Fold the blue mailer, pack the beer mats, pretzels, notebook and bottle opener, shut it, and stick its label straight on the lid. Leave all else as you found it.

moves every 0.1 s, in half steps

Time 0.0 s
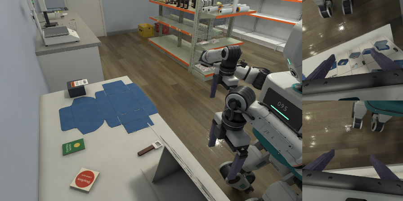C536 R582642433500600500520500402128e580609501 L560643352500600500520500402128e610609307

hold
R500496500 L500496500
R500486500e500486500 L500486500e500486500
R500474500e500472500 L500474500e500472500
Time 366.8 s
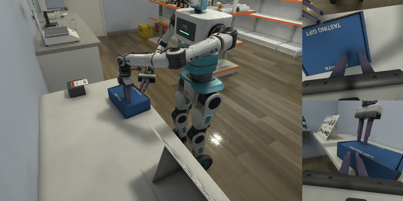C536 R481671514479508403402501521016e524632641 L462667480499600499546500411039e527585445

hold
hold
R500498511501502498508 L502504501
R505494524502502496500 L499496502500500500500
R506488537501502494500 L499486502
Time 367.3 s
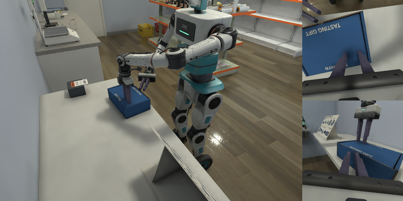C536 R482670516478509403402502522016e525631643 L462667480499600499546499411040e527585445

R501484544500504491500 L497476501499500502500
R489482545499506487500 L497474503498498504500
R475482544497508481500 L495478502498498504500
R468480545497512477500 L493482506498498506500
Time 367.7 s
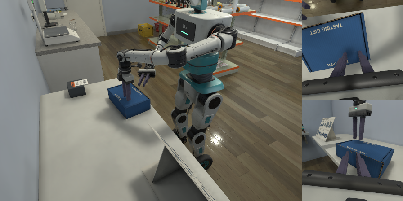C536 R479666526475511404404513526024e526624651 L461662480497600498547500412040e527583444

R464480548496514474500 L492484509495498507500
R463484550495516472500 L489484510495498507500
R461488551493518471500e501468522 L487484514498498506500
R462492549490518472500 L487484514497496507500e493484510
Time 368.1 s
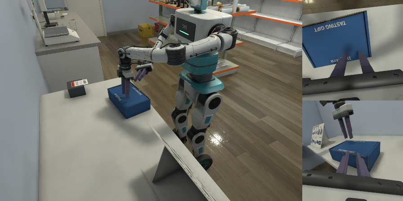C536 R471663537466514407413534536024e527616657 L459658483492600495549499413040e526580445

R461492544488516473500 L485486515495496507500e491484516
R459496539488518473500 L481490518495498507500
R454500535490518474500 L479492519497498507500
R448500530487518475500 L480490522497498507500
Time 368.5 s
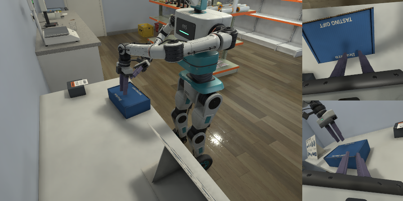C536 R462661546458514411428555543024e527612659 L455656487487599491551499414040e524578449

R444498524487520475500 L482490523497498507500
R439500520485520474500 L480492526497498507500
R436502516485520474500 L475494526497496507500
R435504513485520474500 L475496526495498507500
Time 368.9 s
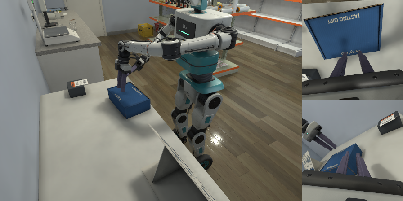C536 R449661551448514416448572545024e526614658 L450654492482598489553500415040e521578455

R435502513484520476500 L477496523496498505500
R435500513484520476500 L481498518498498504500
R438502512484520478500 L486500513498498504500
R440504509481518479500 L492500508
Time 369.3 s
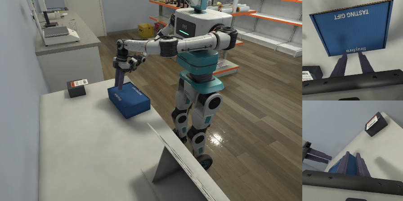C536 R434662554438514423469586541024e523618654 L446653496479597486554499416040e519578461

R440506509479518478500 L497500503
R437508505479520478500
R435510505480520481500
R437512503479518482500
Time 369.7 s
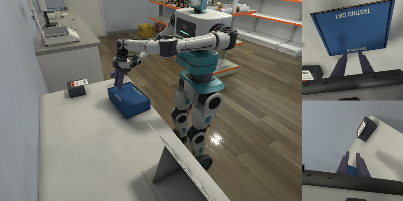C536 R420663555430513430489595529024e519624648 L445653497479597486554499416040e519578461

R441514501479516482500
R441514496480516485500e475524461
R440512494483516488500e475524457
R440510492487514490500
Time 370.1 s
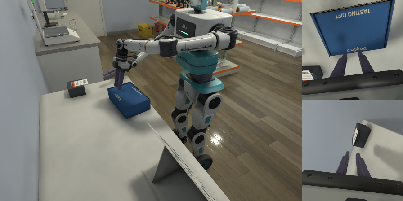C536 R407666554423511437502599514024e513629639 L445653497479597486554499416040e519578461

R442510488489514491500
R444510484490512493500
R451508483491510496500
R461506485494508498500
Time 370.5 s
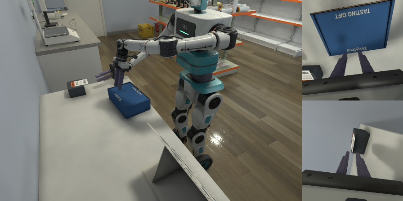C536 R394668551419509443508600505024e507633628 L445653497479597486554499416040e519578461

R472506490497506497500
R485502495
hold
hold
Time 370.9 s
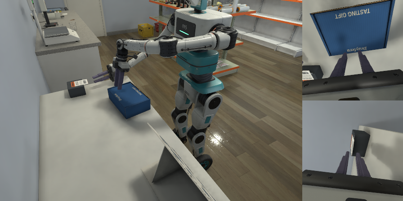C536 R391669550417510445510599503024e505633624 L445653497479597486554499416040e519578461

hold
hold
R501500503
L500502500
hold
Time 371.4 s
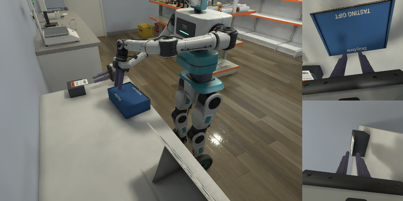C536 R391669550417510445510599503024e505633624 L445654497479597486554499416040e519578461

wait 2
R498500499
R494502498
R491504496499500502500
R489502495
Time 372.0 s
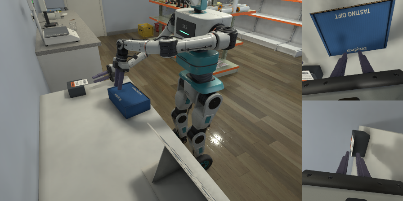C536 R390669550417509445509600503024e504633623 L445654497479597486554499416040e519578461

R489502495
R490502498
R491500496
R489500495
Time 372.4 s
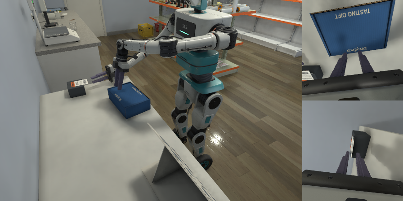C536 R387669549417509445509600503024e502632621 L445654497479597486554499416040e519578461

R489502495499500502500
R491502496
R491504496
R489502495
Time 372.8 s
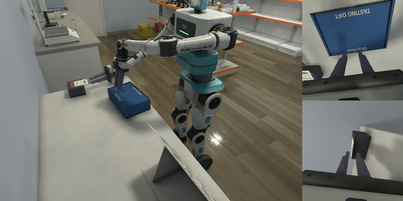C536 R385670548417508444508600503024e499632619 L445654497479597486554499416040e519578461

R489502495
R491502496
R491502496
R491504496
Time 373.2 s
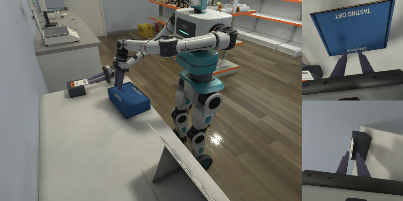C536 R383670547417508444508600503024e497631617 L445654497479597486554499416040e519578461

R489502495499500502500
R489500495
R490502498
R490502498
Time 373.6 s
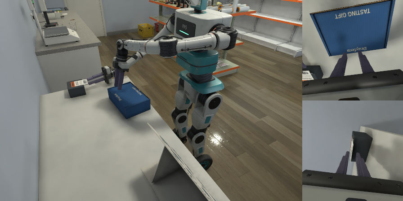C536 R380670546417507444507600502024e495630614 L445654497479597486554499416040e519578461

R491502496
R489500495
R489500495499498502500
R490500498
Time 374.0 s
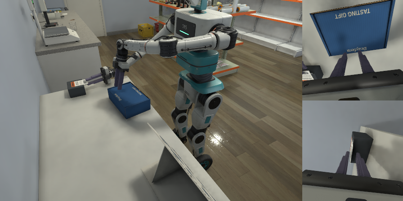C536 R378671545418506444506600502024e493629610 L445654497479597486554499416040e519578461

hold
hold
R500500500500500500492
R498496499
R496492498
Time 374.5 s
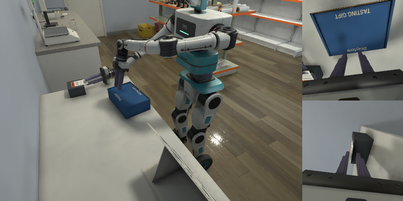C536 R377670545418506444506600502024e492628610 L445654497479597486554499416040e519578461

hold
R498498499
hold
hold
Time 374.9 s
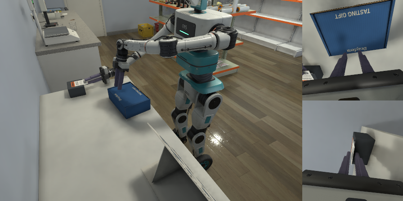C536 R377670544418506444506600502016e491628610 L445654497479597486554499416040e519578461

hold
hold
R500500500500500500484
hold
hold
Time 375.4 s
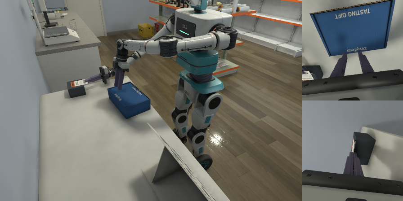C536 R377669544418506444505600502000e491628610 L445654497479597486554499416040e519578461

hold
hold
hold
R500502500
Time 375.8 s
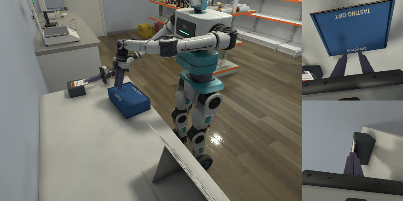C536 R377669544418505444505600502000e492628610 L445654497479597486554499416040e519578461

R500498500
R502494501
R504492502
R504490502
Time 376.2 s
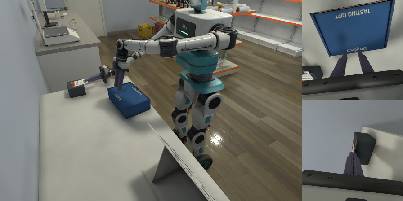C536 R377668545418506444506600502000e492628611 L445654497479597486554499416040e519578461

R502490501
R502490501
R506490502
R506488502
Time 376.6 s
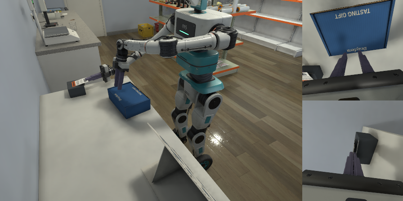C536 R378666545418506444506600502000e493628614 L445654497479597486554499416040e519578461

R506488502
R506490502
R506490502
R506490502
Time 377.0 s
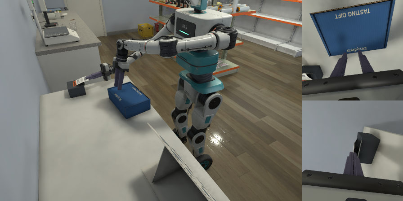C536 R379663545418506444506600502000e495629616 L445654497479597486554499416040e519578461

R507494505
R505492504
R506492502
R504496500
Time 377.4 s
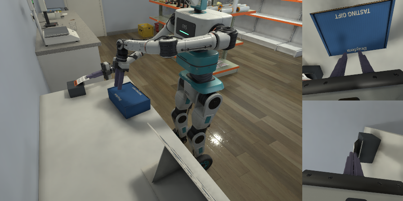C536 R381662546418506444506600502000e496629619 L445654497479597486554499416040e519578461

hold
R500500500
hold
R500498500
R506490501
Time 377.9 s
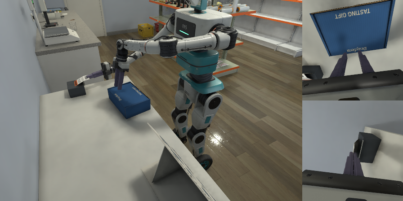C536 R381661546418506444506600502000e497629619 L445654497479597486554499416040e519578461

R514480504
R523468503
R530458502500498500500
R539462500500496500500
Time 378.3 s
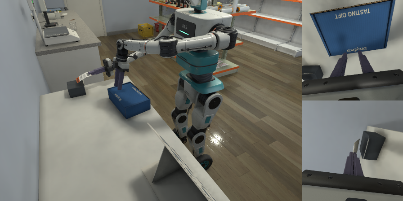C536 R387654547418506443506600502000e502631624 L445654497479597486554499416040e519578461

R546470498
R549478497499496502500
R552482496
R555482493500496500500
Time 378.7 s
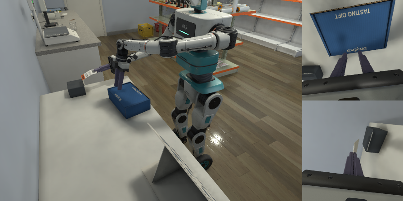C536 R398649546420506441506600503000e513636628 L445654497479597486554499416040e519578461

R559484489
R563484486499496502500
R565488485e562528492
R566492483e563528486
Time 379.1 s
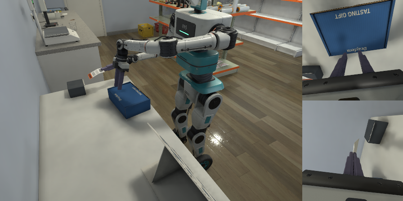C536 R412646543421506439506600503000e526642627 L445654497479597486554499416040e519578461

R564496482500496500500e558520488
R552498485e547512492
R538502488
R521502492
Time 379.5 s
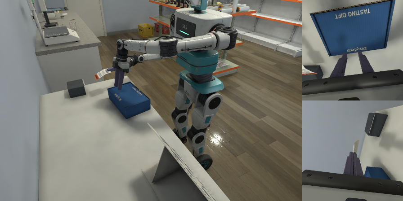C536 R423646540422506438506600503000e537645625 L445654497479597486554499416040e519578461

R508502497
hold
R500500500
hold
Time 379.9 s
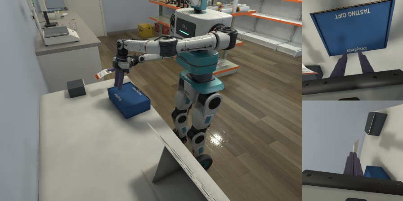C536 R423646540422506438506600503000e538646625 L445654497479597486554499416040e519578461

Re493494510
hold
Re489492515
hold
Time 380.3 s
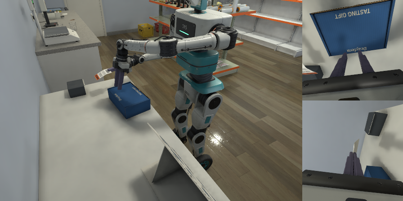C536 R423646540422506438506600503000e536644627 L445654497479597486554499416040e519578461

Re489490515
hold
R507502499e495492511
R519504497501498498500e506494511
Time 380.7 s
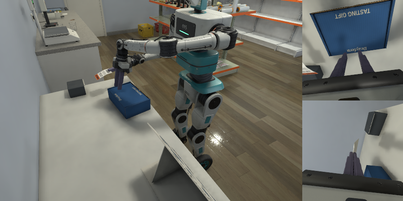C536 R424646540422506438506600503000e535643630 L445654497479597486554499416040e519578461

R530504496e520498509
R540506493501498498500e531502505
R549510488502496496500e537504501
R552510485502496496500e538504499
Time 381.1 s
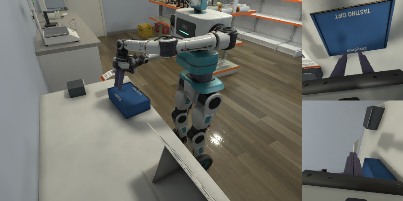C536 R434648538424509436508600504000e541643631 L445654497479597486554499416040e519578461

R551510483502496496500
R550508480502496496500
R548508475502496496500
R546510470502496496500
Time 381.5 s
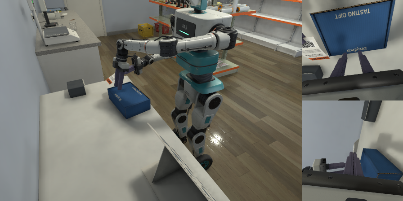C536 R445650533426512434511599506000e549644630 L445654497479597486554499416040e519578461

R543510466502496496500
R543508462502496496500
R540508458502496496500
R536508457502496496500
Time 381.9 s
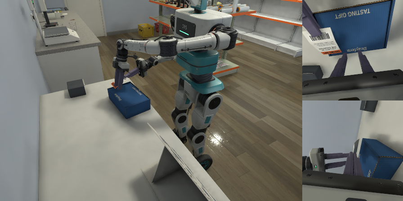C536 R454652524428515432513599507000e555646625 L445654497479597486554499416040e519578461

R534506456502496496500
R531504454
R529506454503498499500
R528508455
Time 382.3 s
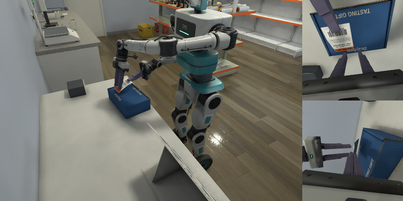C536 R461653514429517431515599509000e559648616 L445654497479597486554499416040e519578461

R523506462501498498500
R519504471
R512500481
R506500492
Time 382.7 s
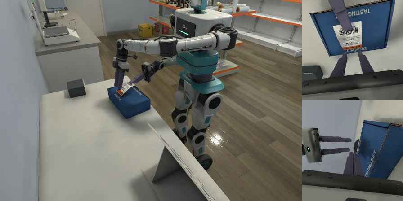C536 R464654508430518431515598509000e562649610 L445654497479597486554499416040e519578461

hold
hold
hold
R499502502 L501500498
R499504502 L501502498
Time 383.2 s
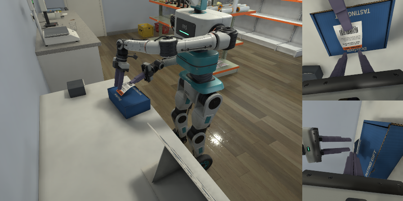C536 R464654509430517431515598509000e562649610 L445654497479597486554499416040e519578461

R500506504 L501504498
R500508504501502498500 L501506498
R501508503 L501508498
R502508501 L502510501
